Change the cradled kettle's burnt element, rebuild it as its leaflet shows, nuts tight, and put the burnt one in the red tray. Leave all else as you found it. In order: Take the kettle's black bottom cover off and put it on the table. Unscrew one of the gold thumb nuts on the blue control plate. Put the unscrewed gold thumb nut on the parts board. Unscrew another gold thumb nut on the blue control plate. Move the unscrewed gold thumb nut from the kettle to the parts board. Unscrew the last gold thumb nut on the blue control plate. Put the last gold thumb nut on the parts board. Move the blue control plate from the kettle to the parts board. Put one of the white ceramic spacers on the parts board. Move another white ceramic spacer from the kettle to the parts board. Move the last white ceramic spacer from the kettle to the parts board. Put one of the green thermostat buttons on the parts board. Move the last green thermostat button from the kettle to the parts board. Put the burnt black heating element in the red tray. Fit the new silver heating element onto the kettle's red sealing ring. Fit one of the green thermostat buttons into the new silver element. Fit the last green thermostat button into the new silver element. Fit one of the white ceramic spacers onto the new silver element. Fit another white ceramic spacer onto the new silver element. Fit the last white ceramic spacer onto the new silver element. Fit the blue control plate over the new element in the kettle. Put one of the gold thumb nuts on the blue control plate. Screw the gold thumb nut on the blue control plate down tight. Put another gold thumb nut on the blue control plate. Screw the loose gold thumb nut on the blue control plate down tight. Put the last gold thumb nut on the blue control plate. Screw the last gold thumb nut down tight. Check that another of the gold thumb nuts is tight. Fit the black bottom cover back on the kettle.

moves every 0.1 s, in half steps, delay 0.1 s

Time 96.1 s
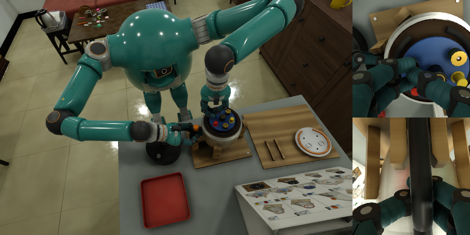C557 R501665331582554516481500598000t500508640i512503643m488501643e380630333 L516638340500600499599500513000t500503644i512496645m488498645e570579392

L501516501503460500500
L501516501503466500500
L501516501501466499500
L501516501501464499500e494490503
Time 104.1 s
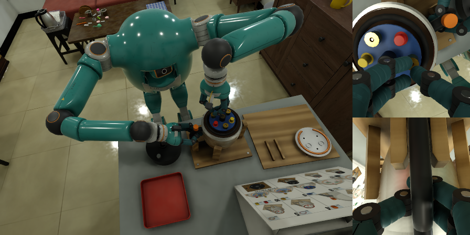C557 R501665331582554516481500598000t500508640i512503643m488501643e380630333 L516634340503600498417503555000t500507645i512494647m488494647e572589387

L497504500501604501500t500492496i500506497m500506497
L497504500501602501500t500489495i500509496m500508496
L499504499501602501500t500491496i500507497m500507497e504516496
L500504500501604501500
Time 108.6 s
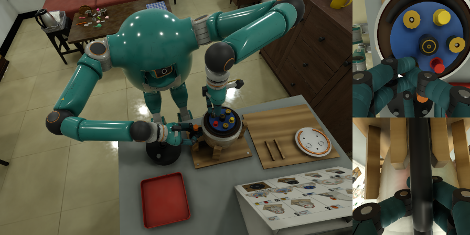C557 R502665331582554516481500598000t500508640i512503643m488501643e380630333 L516636340500600500515500401000t500503644i512496645m488496645e572584390

L499494499501592501500
L499496499501610501500e503512494
L499498499500610503500
L497500500500610503500
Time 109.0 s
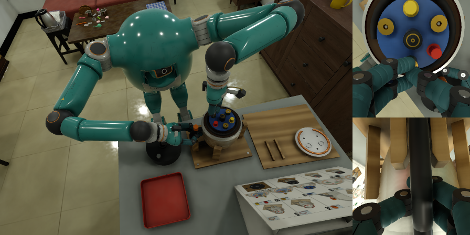C557 R501665331582554516481500598000t500508640i512503643m488501643e380630333 L516635340499600500443500418000t500503644i512496645m488496645e572587388

L500500500500612500500e501512493
L499500499500612500500
L497500500500612500500
L499502501500612500500e503514494
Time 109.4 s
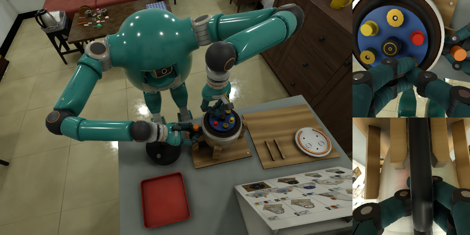C557 R501665331582554516481500598000t500508640i512503643m488501643e380630333 L516635340500600500403500477000t500503644i512496645m488496645e573589387

L499500501501612501500
L499500499501612501500
L499502499500610500500e501516493
L497500500499612501500
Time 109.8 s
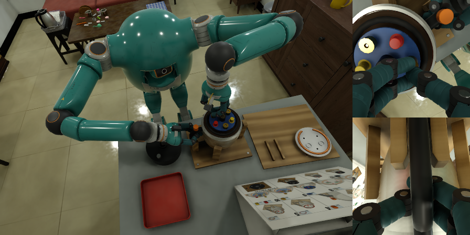C557 R502665331582554516481500598000t500508640i512503643m488501643e380630333 L516635340500600500418500557000t500503644i512496645m488496645e573593385

Rm500479487 L499498501501612501500e501510496
L500500500501610501500
L499500499500610500500
L499502499500612500500
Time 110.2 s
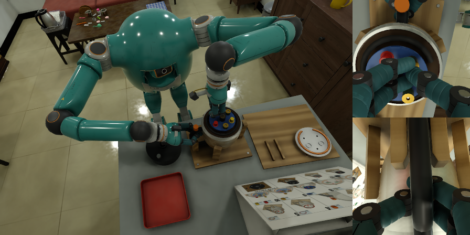C557 R502665331582554516481500598000t500508640i512503643m488501643e380630333 L516635340500600500487500599000t500503644i512496645m488496645e573595384

L497500500500612500500e501512496
L499506501500612500500
L499512501500604500500
L500518500501564501500
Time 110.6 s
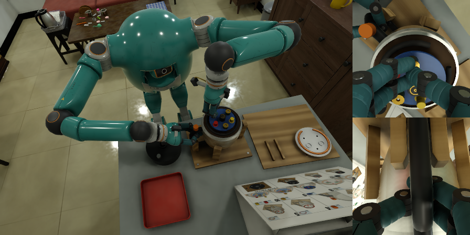C557 R502665331582554516481500598000t500508640i512503643m488501643e380630333 L516637340500600499571500570000t500503644i512496645m488496645e574600382

L499518499501516501500
L499514499500458500500e501494504
L499516499500412497500e501486507
L500516500501390499500
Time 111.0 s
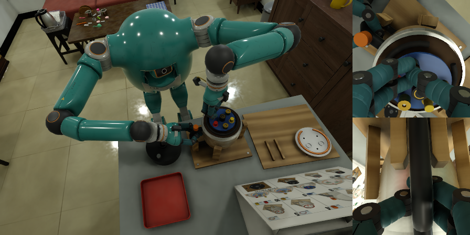C557 R501665331582554516481500598000t500508640i512503643m488501643e380630333 L516638340500600499554501584000t500503644i512497645m488496645e574599383

L500516500501386499500
L500516500501386499500
L500516500501386499500e501488507
L499516501500384500500
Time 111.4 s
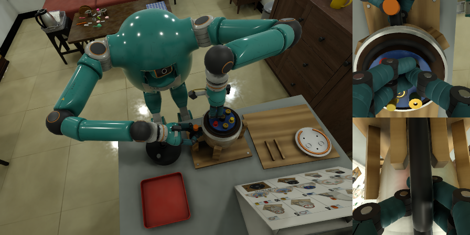C557 R502665331582554516481500598000t500508640i512503643m488501643e380630333 L516638340500600500473500596000t500503643i512497645m488496645e574597384

L497516500500386500500
L497516500503386500500
L497516500503386500500e500488506
L497516500501386499500e500484508
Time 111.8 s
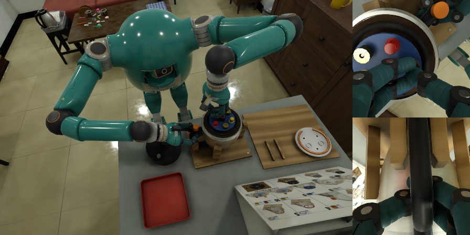C557 R502665331582554516481500598000t500508640i512503643m488501643e380630333 L516638340500600500416500554000t500503643i512497645m488496645e574595385

L497516500501386499500
L496516499500386500500
Rm500479488 L497516497500384500500
L497516497501384499500e500490506
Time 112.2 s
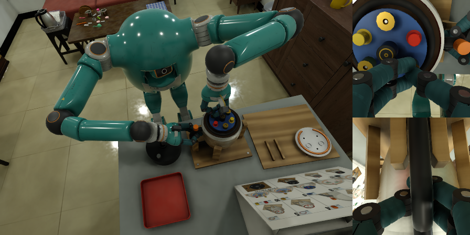C557 R502665331582554516481500598000t500508640i512503643m488501643e380630333 L516638340500600500404500473000t500502643i512497645m488495645e574592387

L497516497501386499500e497486506
L497516497500386500500e499486507
L499516499500386500500
L497516497501386499500
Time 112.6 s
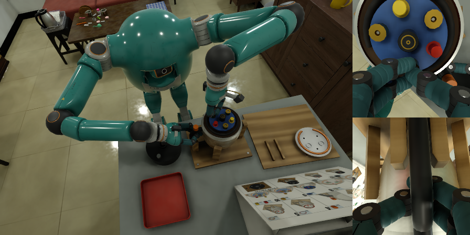C557 R502665331582554516481500598000t500508640i512503643m488501643e380630333 L516638340499600499465499406000t500502643i512497645m488495645e573588389

L497514497501394499500
L497502497500432500500
L500490497500472500500
L499488499
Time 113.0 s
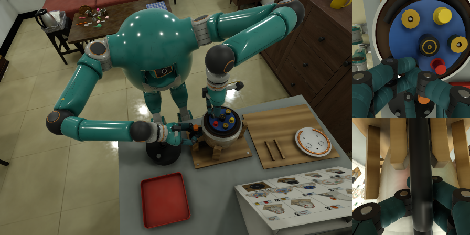C557 R502665331582554516481500598000t500508640i512503643m488501643e380630333 L516638340499600500514500401000t500503644i512496645m488496645e573586389

L497492500
hold
hold
L500492500501530499500t500494497e497496500
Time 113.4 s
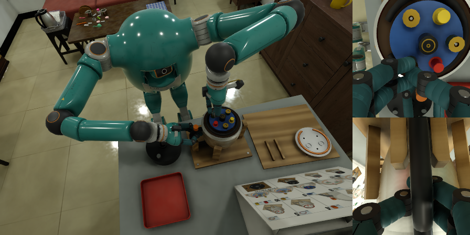C557 R502665331582554516481500598000t500508640i512503643m488501643e380630333 L516636340499600500516500401000t500503644i512496645m488496645e572586389

L500486500503562500500t500498499i500502499m500502499e496498496
L497486500506586500500t500507501i500494501m500494501e496506490
L497492500506600500500t500513502i500488501m500489501e494510486
L499496499504608499500t500513502m500489501e494512486
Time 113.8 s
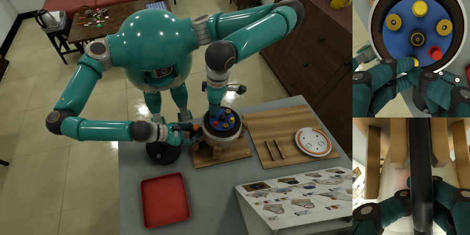C557 R502665331582554516481500598000t500508640i512503643m488501643e380630333 L516634340500600503467503406000t500506644i512494646m488494646e572586388

L500496500503602497500t500509501
L499500501503564497500
hold
hold
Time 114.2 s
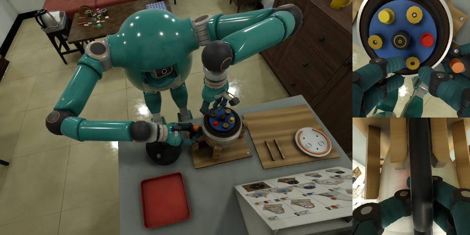C557 R502665331582554516481500598000t500508640i512503643m488501643e380630333 L516633340504600503420505440016t500517646i512484646m488484647e571588385

L500500500500500500500
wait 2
L496514499
L492530497
L493536499
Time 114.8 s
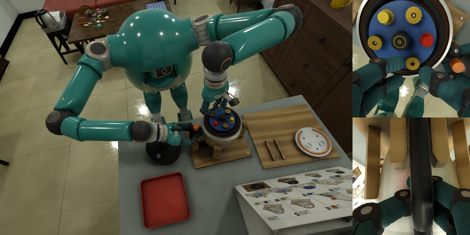C557 R502665331582554516481500598000t500508640i512503643m488501643e380630333 L516635340504600503420505440016t500517646i512484646m488484647e571589385

L496530499
L500518500
Lt500496500i500504500m500504500
Lt500495500i500505500m500505500
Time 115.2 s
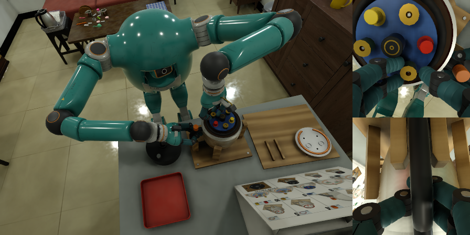C557 R502665331582554516481500598000t500508640i512503643m488501643e380630333 L515641340504600503420505440016t500517646i512484646m488484647e571591384

Lt500495500m500505500
Rm500479487 Lt500499500i500501500m500502500
Lt500496498i500503499m500503499
Lt500492496i500506497m500506497
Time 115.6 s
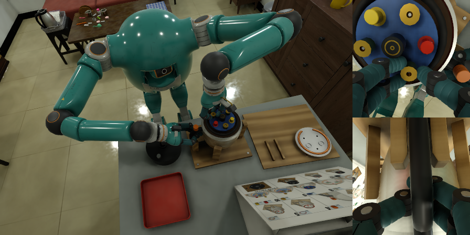C557 R502665331582554516481500598000t500508640i512503643m488501643e380630333 L516641340504600503420505440010t500514646i512487647m488487647e571591384

L497500500500496500500t500489495i500509496m500509496
L499500499499476499500
L499500499499456499500t500492497i500507498m500507498e499490504
L499500499500444500500t500493497i500505498m500505498
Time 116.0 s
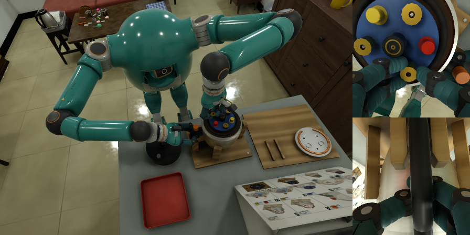C557 R502665331582554516481500598000t500508640i512503643m488501643e380630333 L516641340504600503428505431007t500513645i512488646m488488646e571590385

L499500499500442500500
L500500500500442500500t500493498m500506498
L500498500500442500500
L500498500501444499500e499486507
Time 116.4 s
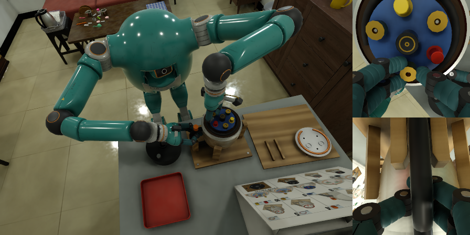C557 R502665331582554516481500598000t500508640i512503643m488501643e380630333 L516641340502600504459505409008t500513645i512488646m488488647e571589385

L500498500501448499500
L499498499500466500500
L499496499
L499492499
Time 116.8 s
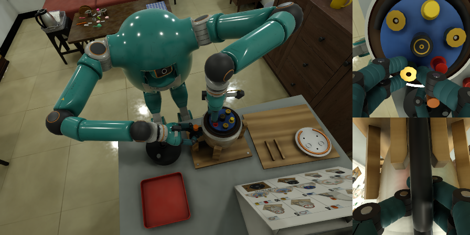C557 R502665331582554516481500598000t500508640i512503643m488501643e380630333 L516640339500600505494505400008t500513646i512488646m488488647e571587386

L497490500
L499488501
L500484500
L499478499
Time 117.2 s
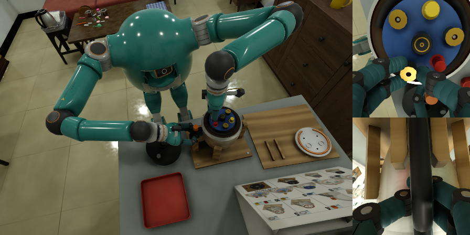C557 R502665331582554516481500598000t500508640i512503643m488501643e380630333 L516638339500600505494505400008t500513646i512488646m488488647e571587387

L497476500
L499482501
hold
hold
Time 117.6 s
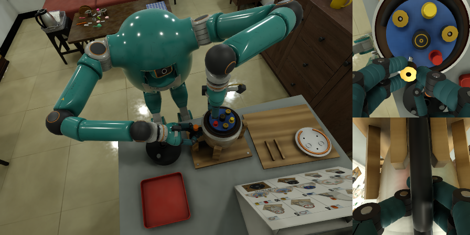C557 R502665331582554516481500598000t500508640i512503643m488501643e380630333 L516634340500600505494505400008t500513646i512488646m488488647e570585387

hold
L521498510500522500500
L548496523500544500500
L577496536500552500500
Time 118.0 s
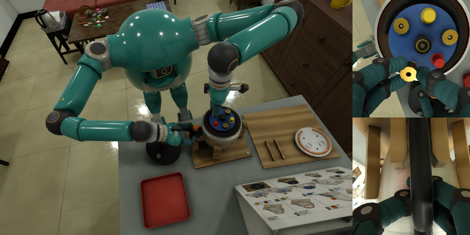C557 R502665331582554516481500598000t500508640i512503643m488501643e380630333 L521634342501600505479505402008t500513646i512488646m488488647e574587390

L597496545500554500500
L607498549500554500500
L608500551500554500500e551520592
L608504551501554499500e543518595
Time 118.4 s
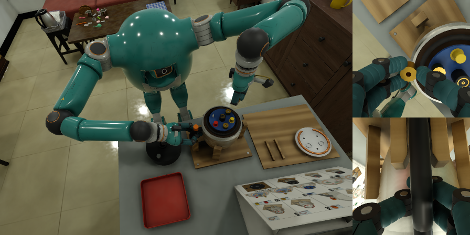C557 R502665331582554516481500598000t500508640i512503643m488501643e380630333 L544633352503600504442505419008t500513646i512488646m488488647e586592408

L606510551501554499500t500491496i500506498m500507497
L596536546500554500500t500490496i500507498m500508497
L583564539500554500500t500490495
L558592527501554499500
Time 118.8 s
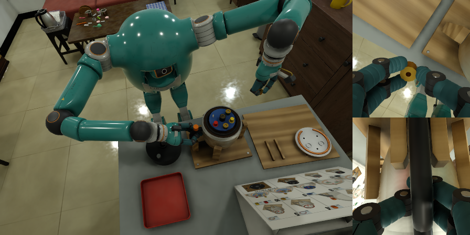C557 R502665331582554516481500598000t500508640i512503643m488501643e380630333 L565641362504600502415505448007t500512645i512488646m488488646e593597428

L534610517500552500500i500508497
Rm500479488 L514618509500544500500m500509497
L504618504500530500500
L499616501500516500500
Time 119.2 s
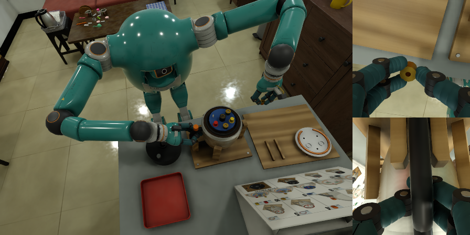C557 R502665331582554516481500598000t500508640i512503643m488501643e380630333 L570663365505600501403505476007t500512645i512488646m488488647e594600434

L499612501
L497592500
L499568501
L500540500
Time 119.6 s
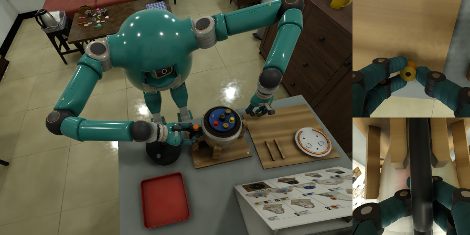C557 R502665331582554516481500598000t500508640i512503643m488501643e380630333 L570687365505600501402505480007t500512645i512488646m488488647e595605429

L500518500
L497506500t500494498i500506498m500506497
L497504500
hold
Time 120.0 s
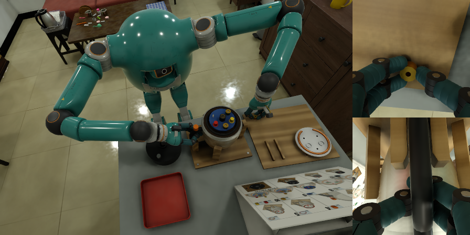C557 R502665331582554516481500598000t500508640i512503643m488501643e380630333 L570690365505600501402505480007t500513645i512488646m488488646e595605429

Lt500495498i500504498m500504498
Lt500498500i500501500m500502500
Lt500501500i500499500m500499500
Lt500502500i500498500m500498500
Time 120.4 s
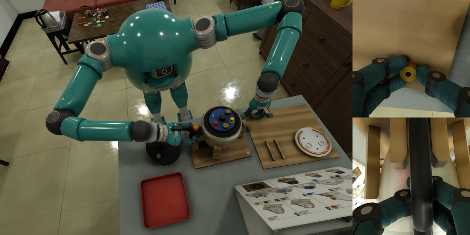C557 R502665331582554516481500598000t500508640i512503643m488501643e380630333 L570690365505600501402505480009t500513645i512487647m488487647e595605429

Lt500504500i500497500m500497500
Lt500504500i500497500m500497500
hold
Lt500504501
hold
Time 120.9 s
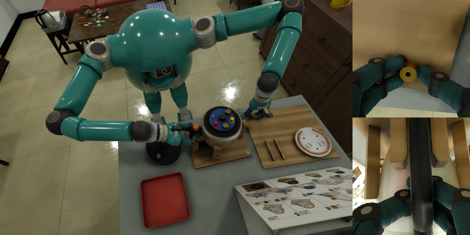C557 R502665331582554516481500598000t500508640i512503643m488501643e380630333 L570690365505600501402505480016t500516645i512483647m488483647e595605429

hold
L500498500t500503501
L503494500t500504501
L503490500
L500484500t500501500
L499478501t500499500
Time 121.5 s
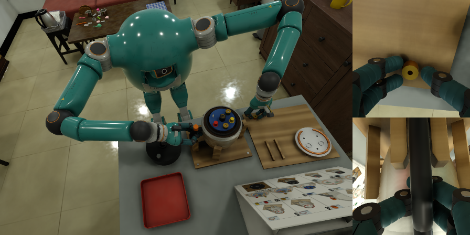C557 R502665331582554516481500598000t500508640i512503643m488501643e380630333 L571689365505600501402505480019t500520646i512483647m488483647e595605429

L500472500i500501500m500501500
L499458499t500498500m500501500
L499440499m500499500
L499412499m500499500
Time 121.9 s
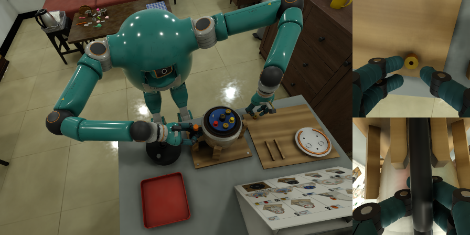C557 R502665331582554516481500598000t500508640i512503643m488501643e380630333 L570681365505600501402505480017t500518646i512484647m488484647e594604431

L500390500500502500500
L499380499500518500500
L493378496500536500500
L480380488500550500500
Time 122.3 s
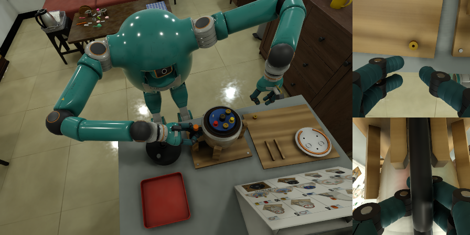C557 R502665331582554516481500598000t500508640i512503643m488501643e380630333 L570654365505600499400505493017t500517646i512484647m488483647e593600435

L463386480500558500500e491478459
L438410465503562500500
L413430451501566499500
L397464444500562500500
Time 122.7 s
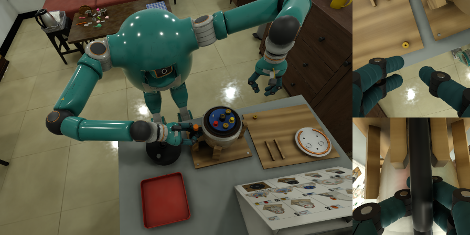C557 R502665331582554516481500598000t500508640i512503643m488501643e380630333 L560635359505600498405505532017t500517646i512484647m488483647e592596427

L393490442501560501500
L396500445501560501500e461480409
L407504451500560500500
Rm500479487 L431508464499554501500
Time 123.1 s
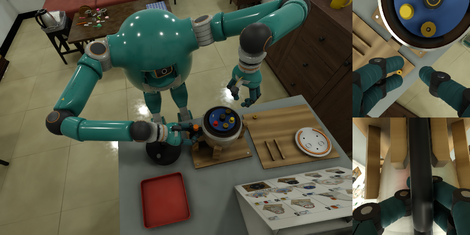C557 R501665331582554516481500598000t500508640i512503643m488501643e380630333 L536632346504600496434505575017t500517646i512484647m488483647e583591402

L455514477499544501500
L477508488499524501500
L492502497500508500500
L500500500
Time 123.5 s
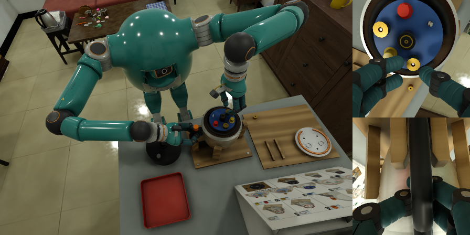C557 R502665331582554516481500598000t500508640i512503643m488501643e380630333 L530634342502600495451505587017t500517646i512484647m488483647e580592396

hold
L500502500
L500514506
L501528510
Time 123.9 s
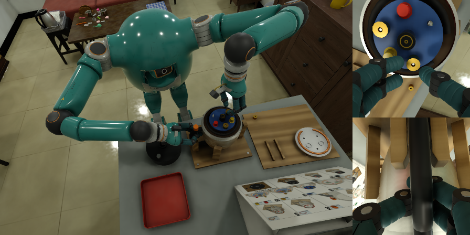C557 R502665331582554516481500598000t500508640i512503643m488501643e380630333 L530635343502600495451505587017t500517646i512484647m488483647e581592397

L501534507500498500500
L499532504
L499518501
hold
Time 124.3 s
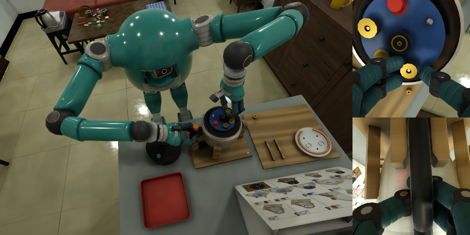C557 R502665331582554516481500598000t500508640i512503643m488501643e380630333 L530641344502600495450505587017t500517646i512484647m488483647e582594398

L499504499i500499500
Lt500496500m500504500
Lt500495500i500499500m500505500
Lt500495500m500505500
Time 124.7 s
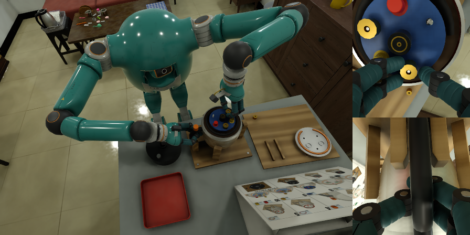C557 R502665331582554516481500598000t500508640i512503643m488501643e380630333 L530641344502600495450506587012t500515646i512485646m488486647e582594398

Lt500495500m500505500
Lt500500499m500505500
Lt500499499m500501499
Lt500493497i500504499m500504498
Lt500487495i500507498m500508496
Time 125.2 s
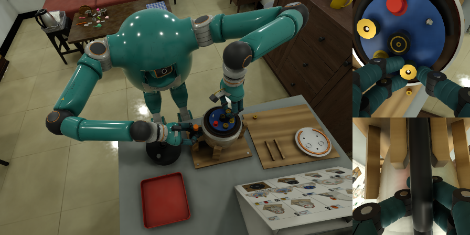C557 R502665331582554516481500598000t500508640i512503643m488501643e380630333 L530641344502600495450506587010t500514646i512485646m488489647e582594398

Lt500483493i500510496m500511495
Lt500485493
Li500510496m500510496
Lt500482491i500513495m500513494
Lt500471483i500522490m500522489
L500500500500496500500t500465476i500528486m500528485
L500500500500476500500t500465475i500528485
L501500499500456500500i500530484m500520489
